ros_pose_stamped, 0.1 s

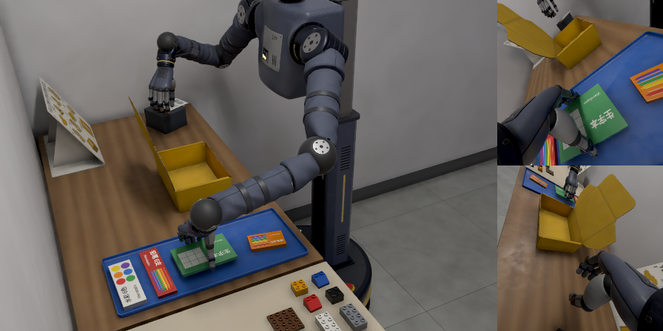R 406 -238 953, -1 0 -100, 58 81 -1, 40, tips 15 19 124, 21 74 126, 4 74 126, -12 75 121, -27 77 109. L 519 398 831, 0 -2 -100, 0 100 -2, 96, tips 15 12 123, 21 -105 125, 4 -105 126, -12 -104 121, -28 -100 105. Base. Camera 808 1440 1733, -32 -79 -52, -91 41 -5
right_pose: {position: {x: 0.4057, y: -0.2383, z: 0.9535}, orientation: {x: -0.306, y: -0.952, z: 0.002, w: 0.002}}
right_gripper: {position: 0.0402}
right_thumb: {thumb_x: 0.0150, thumb_y: 0.0192, thumb_z: 0.1241}
right_index: {index_x: 0.0210, index_y: 0.0744, index_z: 0.1257}
right_middle: {middle_x: 0.0043, middle_y: 0.0744, middle_z: 0.1256}
right_ring: {ring_x: -0.0124, ring_y: 0.0747, ring_z: 0.1215}
right_little: {little_x: -0.0270, little_y: 0.0771, little_z: 0.1088}
left_pose: {position: {x: 0.5194, y: 0.3984, z: 0.8311}, orientation: {x: -0.001, y: -1.000, z: 0.009, w: 0.001}}
left_gripper: {position: 0.0960}
left_thumb: {thumb_x: 0.0146, thumb_y: 0.0117, thumb_z: 0.1231}
left_index: {index_x: 0.0210, index_y: -0.1047, index_z: 0.1246}
left_middle: {middle_x: 0.0036, middle_y: -0.1048, middle_z: 0.1258}
left_ring: {ring_x: -0.0123, ring_y: -0.1037, ring_z: 0.1215}
left_little: {little_x: -0.0281, little_y: -0.1000, little_z: 0.1046}
base: {forward: 0.0000, left: 0.0000, turn_left: 0.000}

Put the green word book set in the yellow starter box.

right_pose: {position: {x: 0.4054, y: -0.2385, z: 0.9537}, orientation: {x: -0.306, y: -0.952, z: 0.002, w: 0.002}}
right_gripper: {position: 0.0407}
right_thumb: {thumb_x: 0.0149, thumb_y: 0.0191, thumb_z: 0.1242}
right_middle: {middle_x: 0.0045, middle_y: 0.0750, middle_z: 0.1258}
right_ring: {ring_x: -0.0124, ring_y: 0.0746, ring_z: 0.1214}
right_little: {little_x: -0.0271, little_y: 0.0771, little_z: 0.1088}
left_pose: {position: {x: 0.5102, y: 0.3948, z: 0.8496}, orientation: {x: 0.048, y: -0.999, z: 0.009, w: 0.001}}
left_gripper: {position: 0.0868}
left_thumb: {thumb_x: 0.0145, thumb_y: 0.0007, thumb_z: 0.1262}
left_index: {index_x: 0.0209, index_y: -0.0993, index_z: 0.1265}
left_middle: {middle_x: 0.0036, middle_y: -0.1020, middle_z: 0.1264}
left_ring: {ring_x: -0.0116, ring_y: -0.1015, ring_z: 0.1223}
left_little: {little_x: -0.0282, little_y: -0.1002, little_z: 0.1043}
base: {forward: 0.0001, left: 0.0000, turn_left: 0.000}
